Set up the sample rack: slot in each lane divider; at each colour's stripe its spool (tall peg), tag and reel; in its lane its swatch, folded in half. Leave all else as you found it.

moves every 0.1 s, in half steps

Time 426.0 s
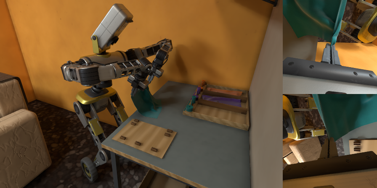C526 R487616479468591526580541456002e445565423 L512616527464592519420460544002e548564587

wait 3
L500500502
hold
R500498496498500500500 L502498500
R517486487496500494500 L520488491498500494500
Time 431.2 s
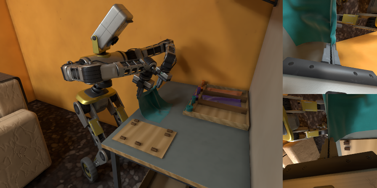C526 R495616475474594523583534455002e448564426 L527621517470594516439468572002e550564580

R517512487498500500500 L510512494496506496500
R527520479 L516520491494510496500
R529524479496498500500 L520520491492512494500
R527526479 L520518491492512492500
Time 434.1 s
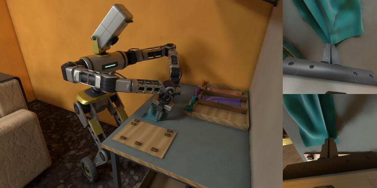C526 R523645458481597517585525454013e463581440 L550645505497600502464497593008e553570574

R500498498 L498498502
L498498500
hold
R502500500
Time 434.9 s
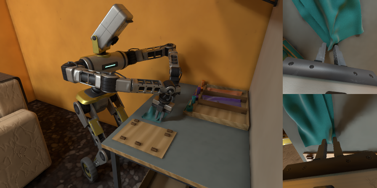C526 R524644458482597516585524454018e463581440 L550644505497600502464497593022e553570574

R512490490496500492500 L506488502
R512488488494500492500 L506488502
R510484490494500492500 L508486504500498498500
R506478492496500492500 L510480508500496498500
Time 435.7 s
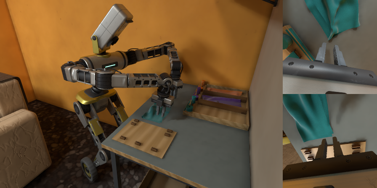C526 R525635454493599509587510452018e459574435 L553635508500600500456500590022e552569579

R480464493496500496500 L493470516500470500500
R476462491496500496500e473466477 L493468518500468500500e491490520
R474462491494500496500 L493468518500468500500e491488520
R476464493494500498500 L491468520500466500500
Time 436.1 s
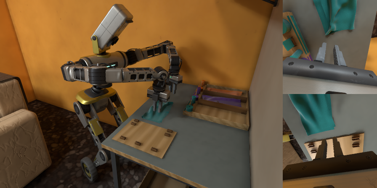C526 R520627452497600505588505452018e453568430 L551628512500600500435500576022e550567584

R480464493496500498500 L489468520502466500500
R480462495496500498500 L489468520502468500500
R478462495494500498500 L491468520500468500500
R478462497494500498500 L493468520500468500500
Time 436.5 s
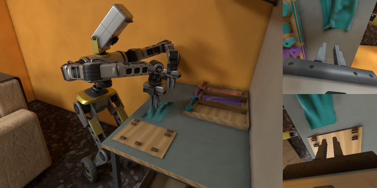C526 R516619451499600501588502452018e449562427 L549621516500600500419500558022e548567588

R484470497496500498500 L493476516500474502500
R492486498
L500498502
hold
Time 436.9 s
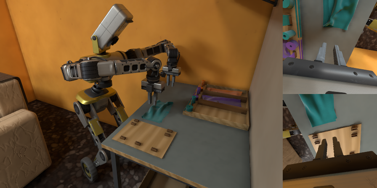C526 R514616450500600500588500452018e446560426 L549619518500600500414500551022e547567590

L500500500500500500500
R500500498502500498500 L496504498500492500524
R500498490506504494500 L492510494500480500500
R501496484510506492500 L488512490500470500500
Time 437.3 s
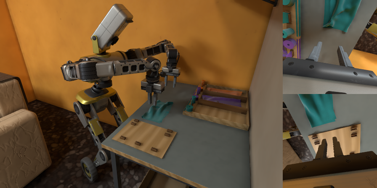C526 R514615449502600503587500450018e445561425 L547620517500600500409500542046e547567590

R501494484512508492500 L484514489500466500500
R503492486510508492500 L482514489500466500500
R503494484510508492500 L484514489500466500500e503490486
R505496484510506492500 L486514489500466500500
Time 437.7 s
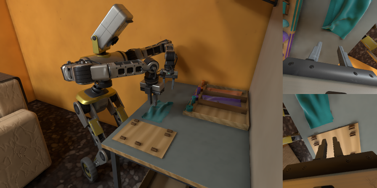C526 R515614446508599511584499445018e441562421 L544623515500600500402500518046e548566587

R505494484512508492500 L486514489500464500500
R503492486512508492500 L484516489500466500500
R503492484510508492500 L484516489500466500500
R503494484510506492500 L484516491500466500500
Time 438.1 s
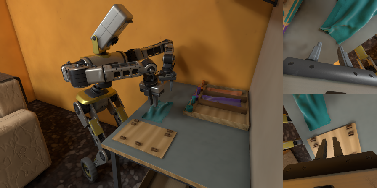C526 R516612442515597519581499441018e437565418 L541626512500600500400500492046e549565584

R503494484510506492500e482504489 L484516491500466500500
R503496484510508492500e482502489 L484518491500466500500
R503494484510508492500 L486518491500466500500
R503494486510506492500 L486518491500464500500
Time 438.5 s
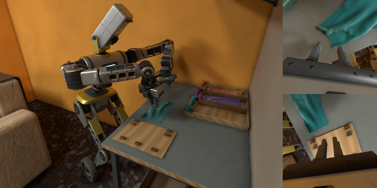C526 R516611439521594526577500437018e434566416 L538630511500600500406500466046e550564581

R505494484510506492500 L486520491500464500500
R505496484508506492500 L486520491498464500500
R503498482508508492500 L488518492500464500500
R503498484508506492500 L488518490500462500500e503494484
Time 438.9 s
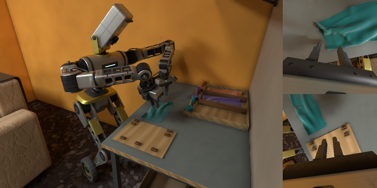C526 R517610435528591531574500433018e430568414 L535634509500600500418500442046e551565578

R505496484508506492500 L490518490500462500500e503494484
R505496486508506492500 L490516492498464500500e503498486
R505496486508506492500 L490516492500464500500
R503498484508508492500 L488518490500462502500
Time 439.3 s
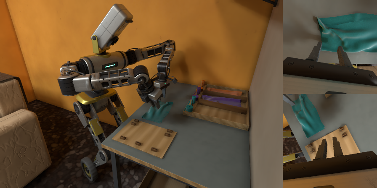C526 R518610432534587535571500430018e428571413 L533638507500600500438500422046e552564574

R503496482508508492500 L488520490500462500500
R502496488506506494500 L490522494500470500500
L494524498
L498524502498496500500
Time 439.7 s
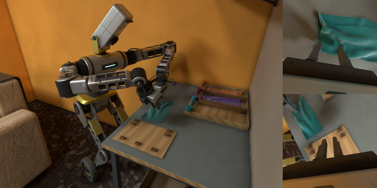C526 R518609430538585537568500427018e425572412 L531643505500600500452500412046e553565570

L500524502
R500500500 L500518502500500500500
L500510500
hold
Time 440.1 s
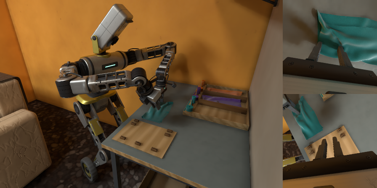C526 R518609430538585537568500427018e425572412 L531646506500600500452500412046e553567570

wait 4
L500502500
hold
L500502500
L500502500
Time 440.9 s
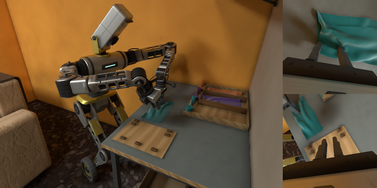C526 R518609430538585537568500427018e426572412 L531646506500600500452500412046e553567570

hold
L500502500
hold
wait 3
L500502500
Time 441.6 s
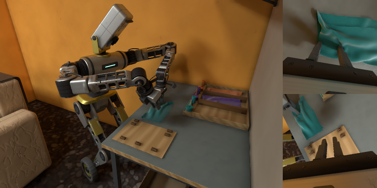C526 R518609430538585537568500427018e426572412 L531647506500600500452500412046e553567570

L498502502
L496502504
L494502506
L492504506
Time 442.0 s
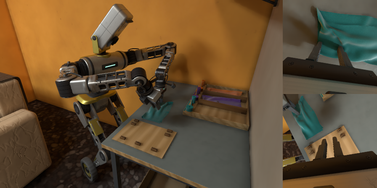C526 R518609430538585537568500427018e425572412 L530647506500600500452500412046e553568570

L492504506
L492502506
L492502506
L492502506
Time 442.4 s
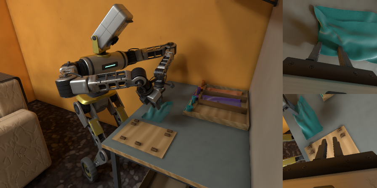C526 R518609430538585537568500427018e425572412 L528647507500600500452500412046e553568570

L490502508
L490502508
L492502506
hold
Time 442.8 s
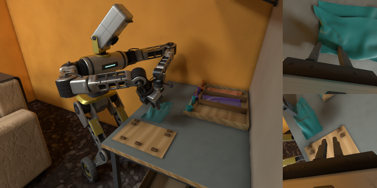C526 R518609430538585537568500427018e425572412 L527647509500600500452500412046e553568571

hold
hold
L502484500
L508468498
L522470503498500502500
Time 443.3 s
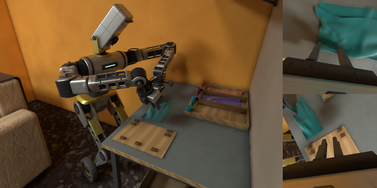C526 R518609430538585537568500427018e425572412 L527644508500600500452500412046e553567572

L536482509496500504500
L541488514496500504500
L540488512496500502500
L524492505496500502500
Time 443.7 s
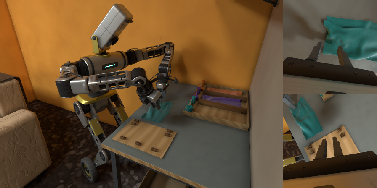C526 R518609430538585537568500427018e425572412 L535641511498600497452496412046e551569581

L508498502
hold
hold
L498512498
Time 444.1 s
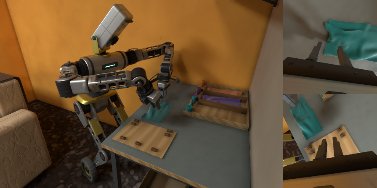C526 R518609430538585537568500427018e425572412 L536641511497600496452495412046e551569583

L498526496
L498530498
L498528500
L498518502
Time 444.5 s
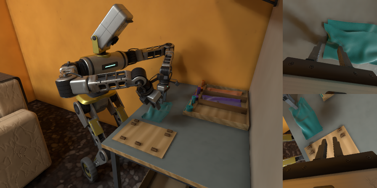C526 R518609430538585536568500427018e425572412 L536646511497600496452495412046e551571581

hold
hold
hold
L500500498
L500504498
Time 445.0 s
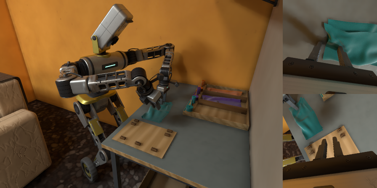C526 R518609430538585537568500427018e425572412 L536647511497600496452495412046e551571581

L500506500
L500506500
L500506500
L500508500
hold
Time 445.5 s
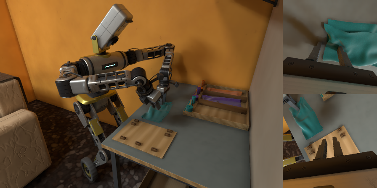C526 R518609430538585536568500427018e426572412 L536648511498600496452495412046e552571580

hold
hold
hold
L498506498500500500488
L496506492
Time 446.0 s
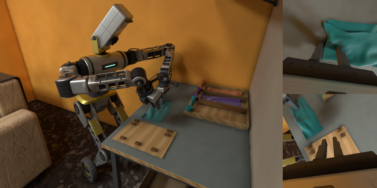C526 R518609430538585536568500427018e426572412 L536648510498600497452496412034e552571580

L494506490498500502500
hold
hold
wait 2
L496506496500500500490
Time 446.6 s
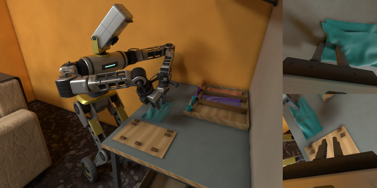C526 R518609430538585536568500427018e426572412 L535648510498600496452496412034e552571579

L492506492
L494506492500500502497
hold
hold
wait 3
